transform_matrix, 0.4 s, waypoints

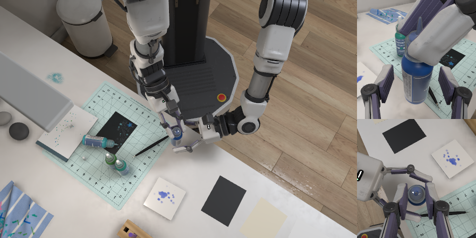R 547 -152 174, 60 22 -77, 34 -94 -1, 24. L 550 -156 107, 0 -96 -26, -100 0 0, 64. Camera 858 -200 1030, -37 7 -93, 18 98 0
right matrix: 0.723 0.339 0.602 0.547 0.254 -0.941 0.224 -0.152 0.643 -0.009 -0.766 0.174; gripper: 0.024
left matrix: 0.002 -1.000 0.000 0.550 -0.264 0.000 -0.965 -0.156 0.965 0.002 -0.264 0.107; gripper: 0.064

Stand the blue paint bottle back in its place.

right matrix: 0.754 0.199 0.626 0.581 0.151 -0.980 0.130 -0.188 0.639 -0.003 -0.769 0.174; gripper: 0.000
left matrix: 0.002 -1.000 0.002 0.548 -0.259 -0.003 -0.966 -0.110 0.966 0.001 -0.259 0.117; gripper: 0.072
